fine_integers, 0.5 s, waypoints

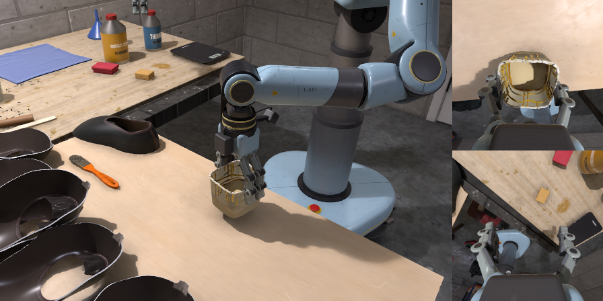R 628 -241 258, 0 0 -100, 0 -100 0, 104. L 397 472 75, -1 1 -100, 57 -82 -1, 85. Camera 490 1099 583, -9 -83 -55, -100 10 2
62848,-24087,25784,31411,-1,-15,10400,39665,47159,7521,-29864,-9431,133,8547

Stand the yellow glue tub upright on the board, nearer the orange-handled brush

62843,-24081,25782,31410,-6,-5,10396,44619,48761,7568,-29381,-10663,81,7396
